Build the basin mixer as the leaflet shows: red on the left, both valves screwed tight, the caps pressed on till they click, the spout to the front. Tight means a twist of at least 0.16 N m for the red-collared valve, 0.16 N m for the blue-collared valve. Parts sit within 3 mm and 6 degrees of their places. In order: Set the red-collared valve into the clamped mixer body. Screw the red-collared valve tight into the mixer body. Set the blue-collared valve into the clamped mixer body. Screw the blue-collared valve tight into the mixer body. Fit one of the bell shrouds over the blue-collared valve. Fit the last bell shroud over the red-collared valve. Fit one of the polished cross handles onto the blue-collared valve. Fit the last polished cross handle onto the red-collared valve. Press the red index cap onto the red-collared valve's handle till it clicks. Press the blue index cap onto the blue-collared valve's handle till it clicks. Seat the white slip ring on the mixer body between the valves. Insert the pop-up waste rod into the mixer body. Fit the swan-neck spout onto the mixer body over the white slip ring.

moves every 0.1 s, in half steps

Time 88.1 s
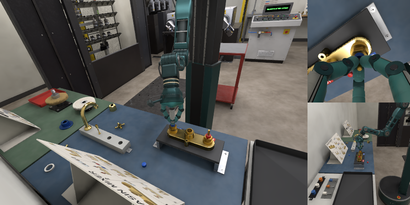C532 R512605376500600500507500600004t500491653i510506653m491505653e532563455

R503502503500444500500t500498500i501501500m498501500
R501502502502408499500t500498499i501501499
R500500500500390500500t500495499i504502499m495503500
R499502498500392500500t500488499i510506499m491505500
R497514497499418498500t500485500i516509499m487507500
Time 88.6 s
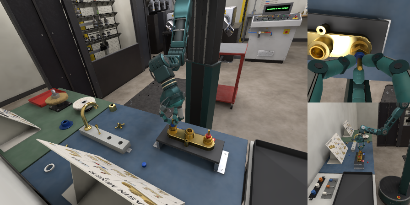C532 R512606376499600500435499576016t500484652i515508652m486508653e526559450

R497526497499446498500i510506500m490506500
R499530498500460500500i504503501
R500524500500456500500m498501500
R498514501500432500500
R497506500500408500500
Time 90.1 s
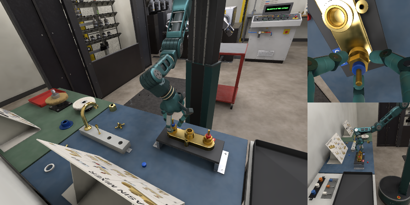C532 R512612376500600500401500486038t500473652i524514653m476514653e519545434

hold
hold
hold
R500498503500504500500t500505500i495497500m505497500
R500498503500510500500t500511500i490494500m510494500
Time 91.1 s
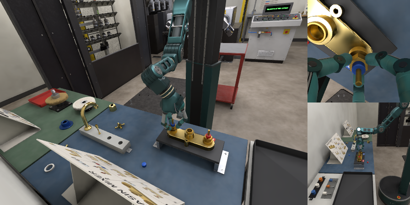C532 R511612376500600500408500540024t500479652i517510652m482510652e521552442

R500498500500614500500t500508497i491494496m510494495
R501500502500614500500t500509496i489494495m511493494
R501498502498614501500t500510496i488493494m513492494
R501498502498614501500
R501498502498606501500
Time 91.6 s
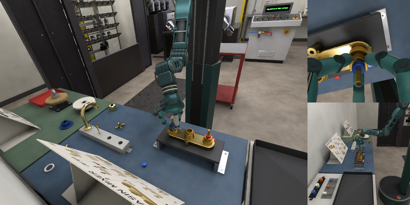C532 R512612376500600500488500599023t500480652i517510652m483510652e530563455

R500498500498572501500
R500498500498536501500
R500498500500512500500
hold
hold
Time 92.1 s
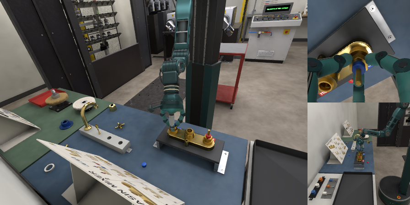C532 R512612376500600500513500599023t500480652i517510652m483510652e533564456

hold
hold
R501496502
hold
R501496502
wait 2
R501496502500496500500t500505498i494496497m506496497
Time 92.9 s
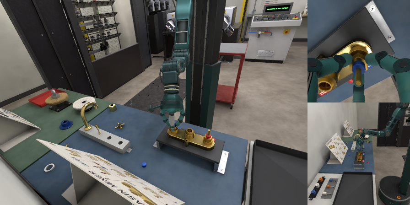C532 R512612376500600500513500599023t500480652i517510652m483510652e533564456

R501496502500490500500t500501500i499500500m500500501
R501496502500486500500t500499500i501500500m499500500
R501496502500476500500t500498500i501501500m499501500
R501498502500442500500t500498499i501501499m498501499
R500500503500408500500t500497499i502501499m497501499
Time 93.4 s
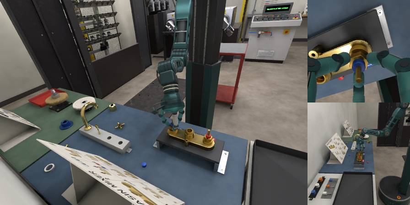C532 R512611376500600500479500598029t500476652i520512652m481511652e531563456

R498500501500390500500t500497500i503502500m497502500
R499500498500386500500t500497500i503502500
R497500497500386500500t500499500
R499500498500386500500m498501500
R500500500502386499500
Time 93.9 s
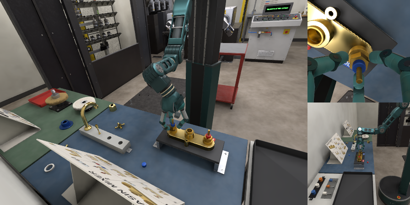C532 R512611376499600500405499531036t500473652i523514652m478513652e523555444

R500500500502388499500
R499498498500388500500
R500498500500394500500
R503498500502434499500
R503498500502474499500
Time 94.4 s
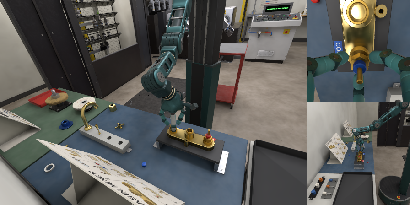C532 R512611376500600500412500452037t500473652i524514652m477513652e519538428

Rt500499500m499500500
hold
hold
hold
R499502498
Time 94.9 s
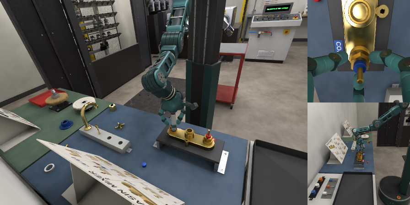C532 R512611376500600500412500452038t500472652i524514652m476514652e519537428

R499504498
R499502498
hold
hold
hold
R500500500500506500500t500504500i496498500m504497500
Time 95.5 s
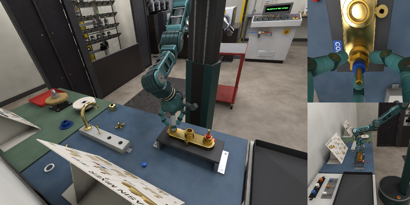C532 R512612376500600500412500452038t500472652i524514652m476514652e519536427

R500500500500510500500t500510500i491495500m509495500
R500502500500516500500t500511500i491495500m509495500
R500502500500526500500t500502500i497498499m503498499
R500502500500558500500t500503498i494497497m507496496
R498502501500592500500t500507496i489494494m512493493
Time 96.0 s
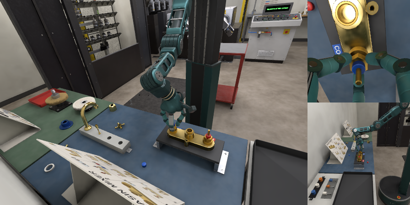C532 R512612376500600500403500476025t500479652i518510652m482511652e519542432

R498500501500610500500t500509495i489494494m513493493
R500500500498614501500
R501500502498616501500t500508496
R501498502497614500500
R501498502499614498500m511493494
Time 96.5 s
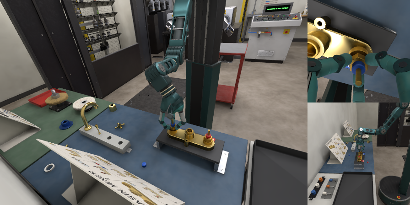C532 R511612376500600500429500571024t500479651i517510651m483510652e525558449

R501498502500614500500
R501498502498612501500
R501498502498604501500
R502498499498566501500
hold
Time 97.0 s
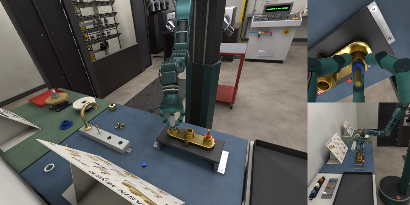C532 R511612376501600500512500599024t500479651i517510651m483510652e532564456

hold
Rt500506498i492495496m509494496
Rt500505498i494496497m507495497
R500498500500496500500t500502499i498499499m502498499
R500498500500490500500t500499500i501500500m499500500
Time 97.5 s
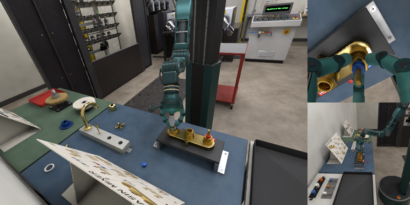C532 R511612376500600500511500599025t500479651i518510652m482510652e533564456

R500498500500486500500t500499500
R500498500500478500500t500498500i501501500m499501500
R500500500501444502500t500497500i501501500m498501500
R498502501501408502500i502501500
R498502501500390500500t500499500
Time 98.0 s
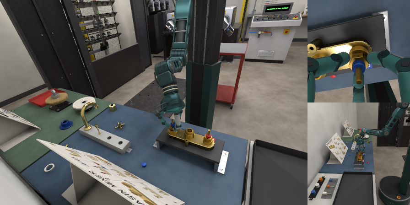C532 R512612376499600500461500592032t500475652i521512652m479512652e530562454

R499500498500386497500i501500499
R499500498502384499500
R499498498500386500500t500499500i501501500m498501500
R500498500500388500500i502501501
R500500500502388499500t500498501m498501500
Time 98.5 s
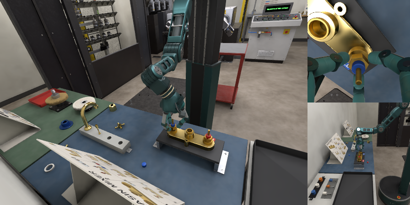C532 R511612376499600500401499512034t500475652i522513652m478513652e521551441

R500500500502386499500t500498501
R500498500502394499500m499501500
R502498499502434499500
R503498500500474500500
hold
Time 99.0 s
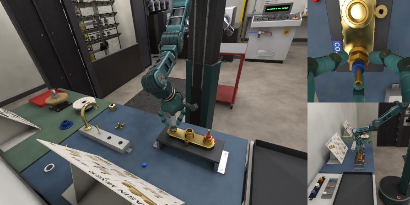C532 R512612376500600500412500452037t500473652i523513652m477513652e519536427

hold
R498500501500506500500t500503500i498499500m502499500
R499502498500512500500t500508500i493496500m507496500
R499502498500516500500t500504500i498499500m503498500
R500502500500526500500t500504498i494497498m506497498
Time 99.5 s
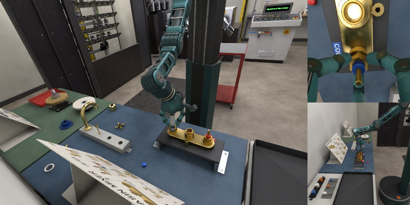C532 R512612376500600500408500460027t500478653i519511652m481511652e519538428

R498500501500560500500t500508496i490494495m510494495
R498500501500594500500t500509496i489493495m511493495
R498500501500610500500t500507498i492496497m508495497
R498500501499614498500t500508497i491495496m509495496
R501500502497614500500t500509496i490494495m510494495
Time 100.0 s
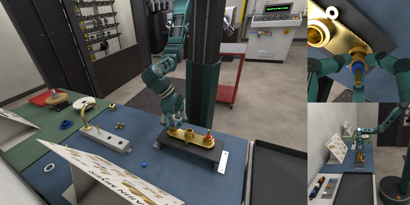C532 R511612376500600500411500546024t500479652i517510651m482510652e522553442

R501500502498614501500t500510496i489493494m512493494
R501500502500614500500
R501498502500614500500
R501498502498610501500
R500498500498602501500
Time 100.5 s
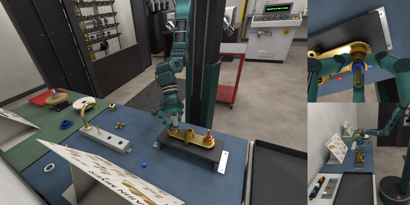C532 R511612376501600500493500600024t500479652i517510651m482510652e530563455

R502498499498566501500
hold
hold
Rt500508497i491494496m509494496
Rt500505499i495496498m505496498
R500498500501496502500t500502499i498499499m502499499
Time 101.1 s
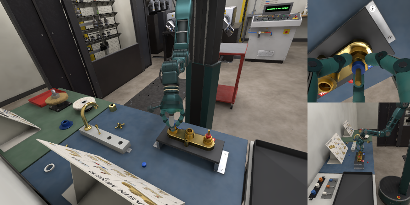C532 R511612376500600500513500599024t500479652i517510652m482510652e533564456

R500498500500490500500t500499500i500500499m500500499
R500500500500482500500i501500500m499500500
R500500500500470500500t500498500i501501500m499501500
R498500501500438500500t500498500i501501500m498501500
R498500501500406500500t500497500i502501500m497502500
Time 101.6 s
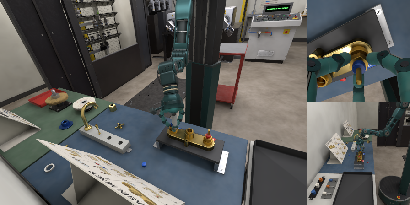C532 R512612376500600500486500599029t500477652i520511652m481511652e531563455

R500500500500390500500
R499500498500386500500
R499500498500386500500i500500499
R499500498500386500500t500499500i501500500
R499500498500386500500i502501500m499501500
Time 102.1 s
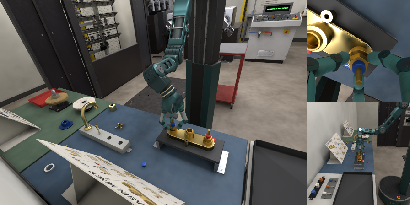C532 R511612376499600500408499538033t500475652i521512652m478513652e522554444

R499498498502386499500t500498500i502501501
R500498500502388499500
R502498499500396500500
R503498500500434500500
R503498500502474499500
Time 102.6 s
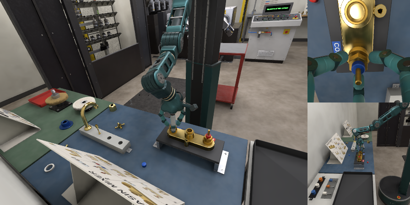C532 R511612376500600499413500451037t500473652i523513652m477513652e519537427

hold
hold
R498502501500506500500t500503500i498499500m501499500
R498502501500512500500t500508500i493496500m506496500
R498502501500516500500t500507500i495497500m505497500
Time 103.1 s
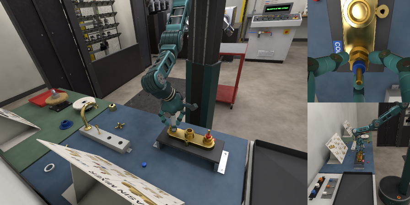C532 R511612376501600500412500452032t500476652i521512653m478512652e518536427

R500500500500526500500t500503499i494497498m505497499
R499500498500558503500t500506497i490494495m509495496
R497500500498592501500t500507497
R498500501499610498500
R500500503499614498500t500509497i491495496m509494496
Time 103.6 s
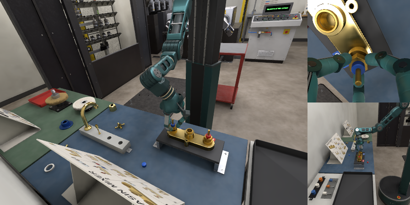C532 R511612376500600500401500512024t500479652i517510652m482510652e520549439

R498500501500614500500t500509496i490494495m511494495
R500500500500614500500t500510495i488493494m512493494
R501500502500616500500
R500500503498614501500t500510496
R501500502498612501500
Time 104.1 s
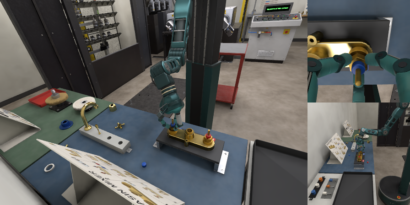C532 R511612376500600500462500592024t500479652i517510652m483510651e528562453

R500498500498604501500
R500498500498566501500
hold
R500498500500504500500t500508497i491494496m509493496
Rt500507497i493495497m507494496
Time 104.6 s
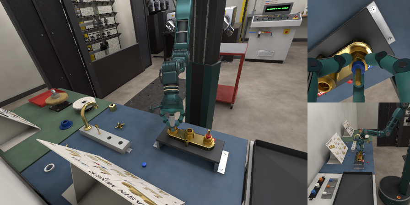C532 R511612376500600499510501599024t500479652i517510652m482510652e533564457

Ri493495497m507494496
Ri493495497m507494496
Ri493495496m507494496
Ri493494496m507494496
R500498503i493494496m507494496
Ri493495497m507494496
Ri493495497m507494496
Ri493494497m507494496
Ri493494497m507494496
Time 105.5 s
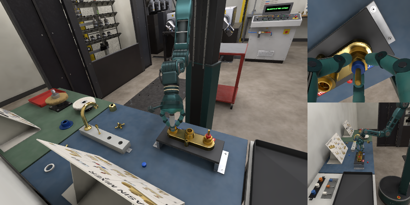C532 R511612376500600500510500599024t500479652i517510652m482510652e533564457

R501498502500498500500t500504498i496497498m504497498
R501498502500494500500t500501500i500500499m500500501
R501498502500486500500t500499500i501501500m499501500
R500498500500476500500t500498500i501501500m499501500
R498498501500452500500t500498500i502501500m498501500
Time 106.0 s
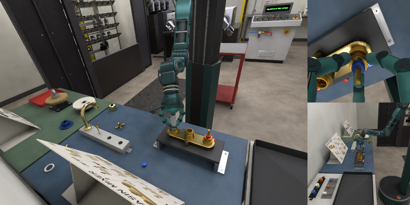C532 R512612376500600500496500600028t500477652i519511652m481511652e532564456

R498500501500418500500t500497500i502501500m497502500
R500500500500396500500t500497500i503502500
R500500500500388500500
R499500498500386500500
R499500498502386499500
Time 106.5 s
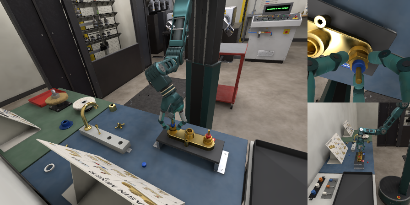C532 R512612376499600500415500553035t500473652i522513652m478513652e524558448

R499498498502386499500i501501500m499501500
R499498498500386500500
R502498499500386500500
R502500499500388500500m499501500
R500498500502412499500t500499500
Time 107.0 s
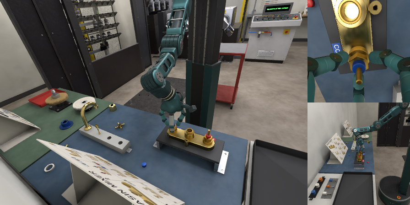C532 R511612376500600499411500455037t500473652i523513652m477513652e519540430

R501498502502456499500
hold
hold
hold
R499500498500504500500t500506500i496498500m504498500
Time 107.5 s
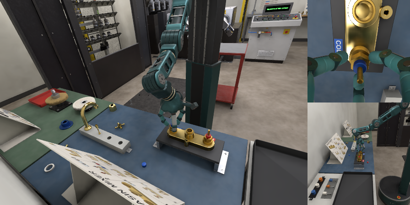C532 R511612377500600500416500446037t500473652i523513652m476514652e519535426

R500502497500510500500t500511500i491495500m509495500
R500502497500516500500t500502499i497498499m503498499
R500502500500526500500t500505498i492495497m508495497
R498500501500560500500t500508496i489494495m510494495
R498500501500594500500i489494495m511494495
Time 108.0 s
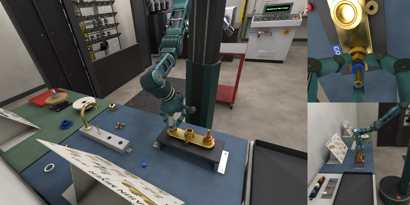C532 R511612376500600500402500478024t500479652i517510652m482510652e519541430

R498500501500610500500i489494495m511494495
R500500503500614500500t500509496i488493494m512493494
R500500503498614501500
R500500503498614501500
R500500503500614500500
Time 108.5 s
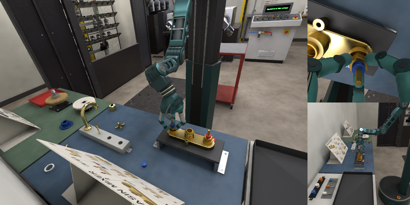C532 R511612376500600501431500573023t500480652i517510652m482510651e524558448

R500498503500614500500
R500500503498614501500
R501498502498606501500
R501498502498566501500
R500498500498526501500
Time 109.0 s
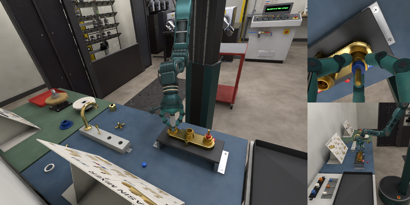C532 R511612376501600500506500600023t500479652i517510652m482510651e532564456

hold
R500498500500500503500
hold
hold
R500498500500494500500t500507497i491495496m509495496
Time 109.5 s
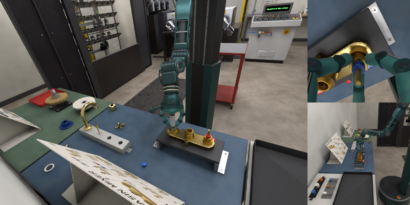C532 R511612376500600500506500600023t500480652i517510652m482510651e532564456

R500498500500490500500t500502499i497498499m503498499
R500498500500484500500t500499500i501500500m499500500
R500498500500474500500t500499500i501501500m499501500
R500500503500440500500t500498500i501501500m499501500
R500500503502406499500t500498500i502501500m498501500
